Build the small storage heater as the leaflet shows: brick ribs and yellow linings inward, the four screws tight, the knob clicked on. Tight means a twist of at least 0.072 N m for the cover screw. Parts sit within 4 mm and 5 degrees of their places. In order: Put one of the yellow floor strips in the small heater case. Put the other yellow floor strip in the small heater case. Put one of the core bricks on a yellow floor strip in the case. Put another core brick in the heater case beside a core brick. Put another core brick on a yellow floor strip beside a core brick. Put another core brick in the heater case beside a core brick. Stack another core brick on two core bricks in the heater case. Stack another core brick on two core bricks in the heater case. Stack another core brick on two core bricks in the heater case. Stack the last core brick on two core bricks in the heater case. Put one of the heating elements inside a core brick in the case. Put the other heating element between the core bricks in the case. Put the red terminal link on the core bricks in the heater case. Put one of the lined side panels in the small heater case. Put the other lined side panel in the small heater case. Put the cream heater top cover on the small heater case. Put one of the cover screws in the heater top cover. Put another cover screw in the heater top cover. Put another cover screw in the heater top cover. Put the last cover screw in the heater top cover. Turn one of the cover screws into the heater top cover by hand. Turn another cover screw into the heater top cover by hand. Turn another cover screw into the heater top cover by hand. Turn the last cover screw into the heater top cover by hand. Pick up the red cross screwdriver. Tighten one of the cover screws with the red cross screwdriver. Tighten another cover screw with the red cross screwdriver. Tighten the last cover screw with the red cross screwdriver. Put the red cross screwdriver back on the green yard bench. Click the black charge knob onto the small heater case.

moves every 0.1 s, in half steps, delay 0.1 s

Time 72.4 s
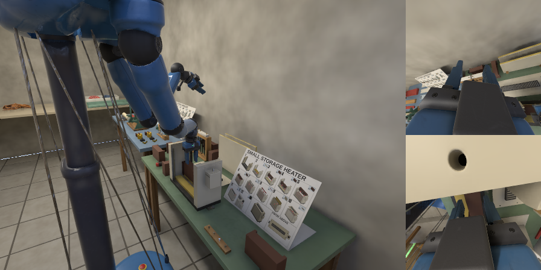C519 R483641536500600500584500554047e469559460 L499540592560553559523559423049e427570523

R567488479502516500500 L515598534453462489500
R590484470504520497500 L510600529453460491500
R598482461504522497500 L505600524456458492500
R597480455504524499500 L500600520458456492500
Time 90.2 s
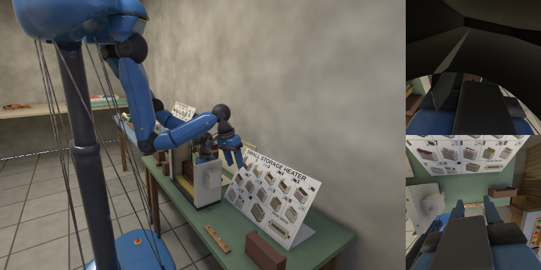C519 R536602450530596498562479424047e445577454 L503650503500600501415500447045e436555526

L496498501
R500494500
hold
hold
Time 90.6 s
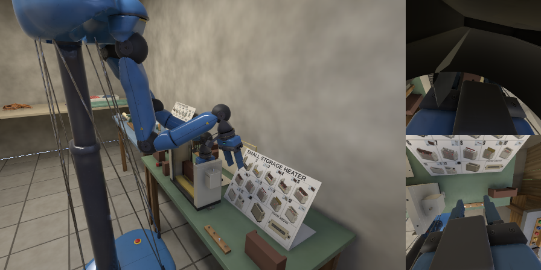C519 R536602450529596498562479424047e445577454 L503650503500600500415500447047e435556526

hold
L500486500
L500468500
L502452512500494500500
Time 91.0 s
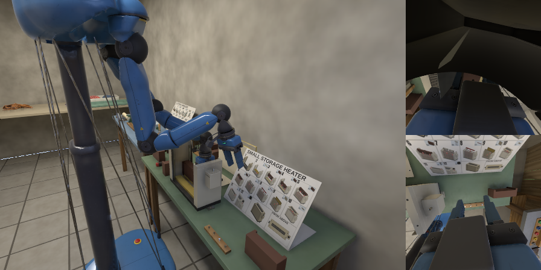C519 R536602450529596498562479424047e445577454 L503648503500600501415500447047e434556527

L506442531500482500500
L509450559500466500500
L510468586500454500500
L509480602500446500500
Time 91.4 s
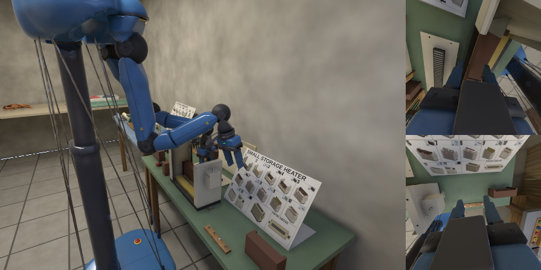C519 R536602450530596498562479424047e445577454 L505638513500600500426501432047e430561531

L506486605500442500500
L500486604500442500504
L494490605500442500500
L489492604502440502500
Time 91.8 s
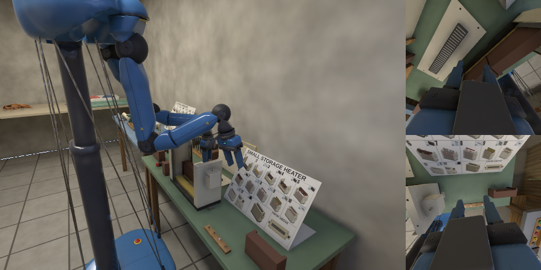C519 R536602450529596498562479424047e445577454 L506636533500600500457500410047e427564541

L485496603502440502500
L483500603500442500500
L479504602500442500500
L475506601502442500500
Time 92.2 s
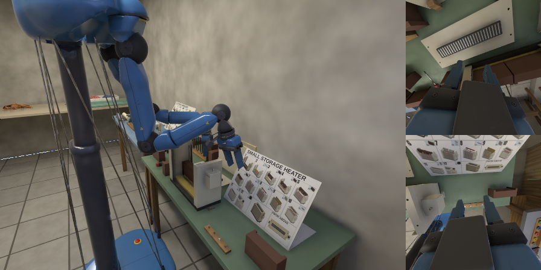C519 R536602450530596498562479424047e445577454 L503636559500600500508500400051e424566550

L470508599502440500500
L464508597500440500505
L459508593500440500500
L455508592502440500507
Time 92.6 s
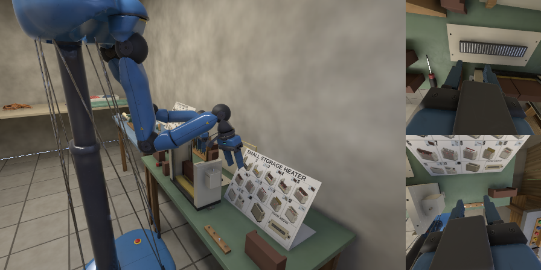C519 R536602450530596498562479424047e445577454 L497639578500600500547500411051e421567557

L450508591502440500500
L445510586500440500500
L441508583500440500500
L436508582502438502505
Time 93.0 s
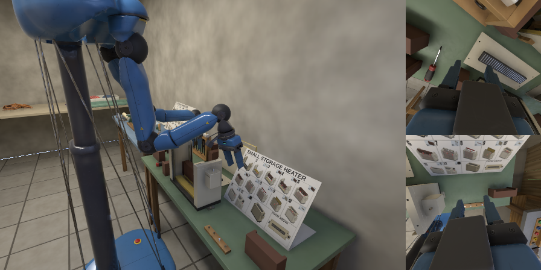C519 R536602450530596498562479424047e445577454 L484642601500600499585500447058e415568564

L432508578502438502500
L429510575500438500500
L426508571500438500500
L421508566500436500504
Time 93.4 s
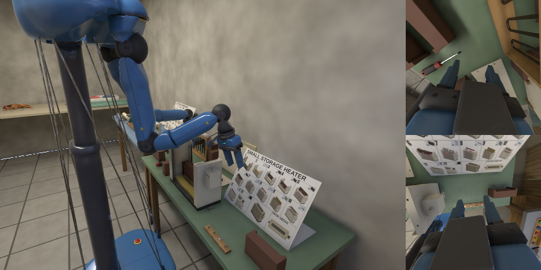C519 R536602450530596498562479424047e445577454 L469645618500600499600500493063e409570569

L418508563502436500500
L419508556502438502500
L420506552500442502500
L432506540500452500503
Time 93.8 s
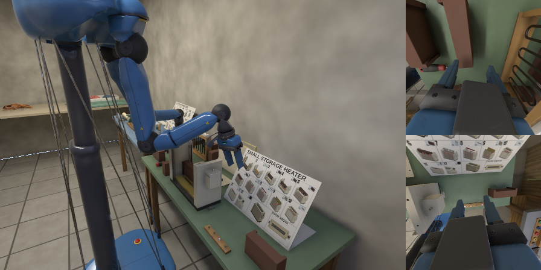C519 R536602450530596498562479424047e445577454 L451648632500600500591500541067e402571572

L452504526500466500500
L474500513500482502500
L491496504502494502500
hold
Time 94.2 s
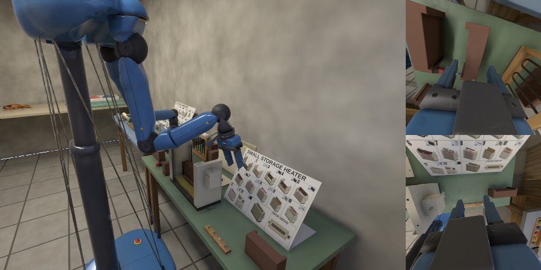C519 R536602450530596498562479424047e445577454 L442649637500600499580500560070e398571573

L500494498500500500500
L500494500
hold
hold
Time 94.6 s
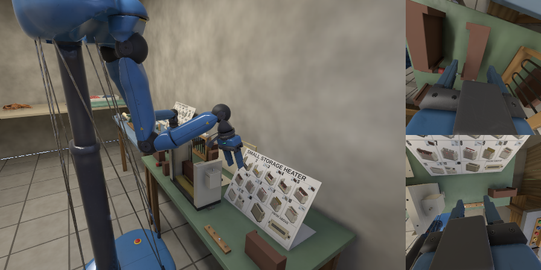C519 R536602450530596498562479424047e445577454 L442649637500600500580500560070e398572573

hold
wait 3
L500496500
L500498502
hold
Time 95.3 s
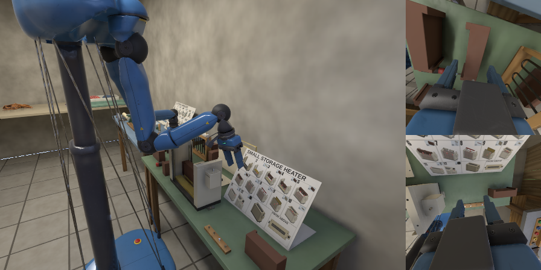C519 R536602450530596498562479424047e445577454 L442649637500600500580500560070e398572573

hold
hold
L493506507
L488520512
L492532510
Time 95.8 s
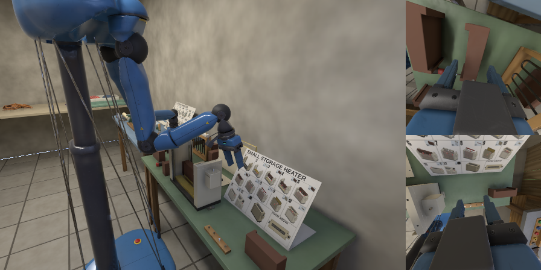C519 R536602450530596498562479424047e445577454 L442650638500600500580500560070e398571574

L497538505
L498526502
L500512500
hold
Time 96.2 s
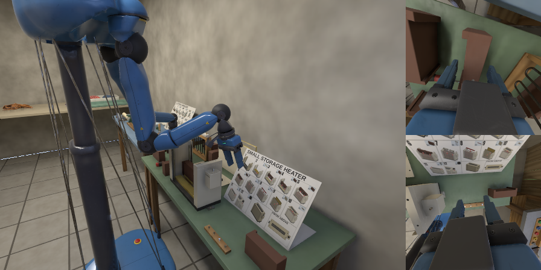C519 R536602450530596498562479424047e445577454 L440658640500600500580500560070e400570577

hold
L500494500500500500460
L500496500500500500460
L500496500500500500460
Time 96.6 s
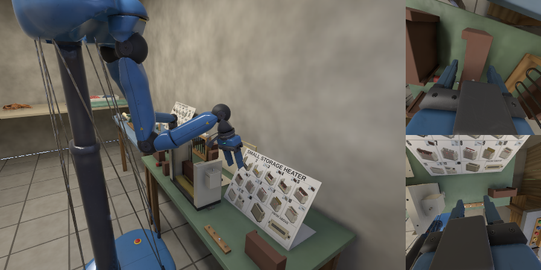C519 R536602450530596498562479424047e445577454 L441659639500600500580500560070e400570578

hold
L500496500500500500460
L498496500500500500460
L500494500502500500460
